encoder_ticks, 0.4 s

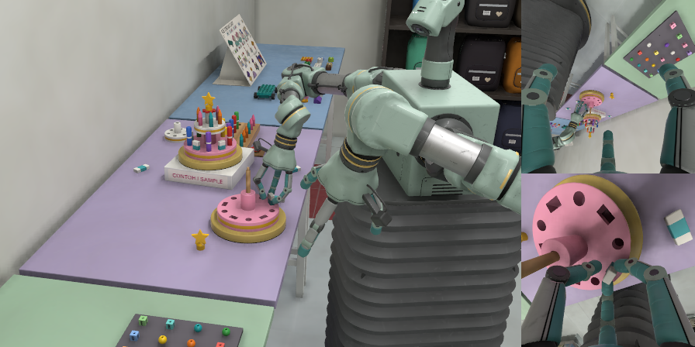R joints 75 59 -90 144 -150 101 41, 362 -222 76, 25 7 -97, -94 -23 -26, 23, tips 0 -19 146, 17 8 146, -18 9 146. L joints 21 102 6 117 -85 107 51, 323 380 341, 17 -39 -91, 61 76 -22, 142, tips 0 82 147, 71 -41 147, -71 -41 147. Torso joints 329. Base. Camera 508 1228 831, -7 -90 -43, -100 8 1
2901,2717,1028,3682,342,3193,2517,23,0,-19,146,17,8,146,-18,9,146,2287,3210,2114,3377,1077,3260,2625,142,0,82,147,71,-41,147,-71,-41,147,329,0,0,2048

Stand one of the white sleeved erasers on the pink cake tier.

2901,2717,1028,3682,342,3193,2517,35,0,-25,146,22,13,146,-22,13,147,2287,3210,2114,3377,1077,3260,2625,142,0,82,147,71,-41,147,-71,-41,147,329,0,0,2048
